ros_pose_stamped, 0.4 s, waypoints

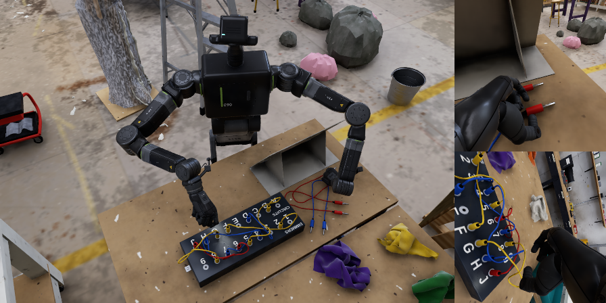R 561 -172 220, 32 -27 -91, 65 76 0, 17, tips 17 25 107, 17 70 108, 6 43 75, -10 40 67, -22 39 60. L 270 464 12, -23 45 -86, 89 46 0, 16, tips 17 -25 106, 17 -69 108, 7 -44 74, -10 -40 66, -21 -39 59. Base. Camera 1167 -92 1365, -64 2 -77, 7 100 -3
right_pose: {position: {x: 0.5608, y: -0.1724, z: 0.2199}, orientation: {x: 0.341, y: 0.915, z: -0.075, w: 0.202}}
right_gripper: {position: 0.0166}
right_thumb: {thumb_x: 0.0166, thumb_y: 0.0249, thumb_z: 0.1068}
right_index: {index_x: 0.0169, index_y: 0.0696, index_z: 0.1076}
right_middle: {middle_x: 0.0057, middle_y: 0.0433, middle_z: 0.0746}
right_ring: {ring_x: -0.0102, ring_y: 0.0404, ring_z: 0.0665}
right_little: {little_x: -0.0216, little_y: 0.0386, little_z: 0.0597}
left_pose: {position: {x: 0.2705, y: 0.4644, z: 0.0121}, orientation: {x: -0.503, y: -0.824, z: -0.136, w: 0.224}}
left_gripper: {position: 0.0163}
left_thumb: {thumb_x: 0.0169, thumb_y: -0.0251, thumb_z: 0.1061}
left_index: {index_x: 0.0170, index_y: -0.0691, index_z: 0.1077}
left_middle: {middle_x: 0.0066, middle_y: -0.0437, middle_z: 0.0738}
left_ring: {ring_x: -0.0098, ring_y: -0.0403, ring_z: 0.0663}
left_little: {little_x: -0.0209, little_y: -0.0393, little_z: 0.0593}
base: {forward: 0.0000, left: 0.0000, turn_left: 0.000}

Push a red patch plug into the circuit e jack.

right_pose: {position: {x: 0.5609, y: -0.1723, z: 0.2198}, orientation: {x: 0.341, y: 0.915, z: -0.074, w: 0.202}}
right_gripper: {position: 0.0168}
right_thumb: {thumb_x: 0.0166, thumb_y: 0.0248, thumb_z: 0.1068}
right_index: {index_x: 0.0166, index_y: 0.0695, index_z: 0.1076}
right_middle: {middle_x: 0.0057, middle_y: 0.0433, middle_z: 0.0747}
right_ring: {ring_x: -0.0103, ring_y: 0.0404, ring_z: 0.0661}
right_little: {little_x: -0.0211, little_y: 0.0391, little_z: 0.0594}
left_pose: {position: {x: 0.2714, y: 0.4648, z: -0.0022}, orientation: {x: -0.504, y: -0.823, z: -0.136, w: 0.222}}
left_gripper: {position: 0.0164}
left_thumb: {thumb_x: 0.0170, thumb_y: -0.0242, thumb_z: 0.1068}
left_index: {index_x: 0.0169, index_y: -0.0690, index_z: 0.1077}
left_ring: {ring_x: -0.0099, ring_y: -0.0405, ring_z: 0.0655}
left_little: {little_x: -0.0207, little_y: -0.0393, little_z: 0.0594}
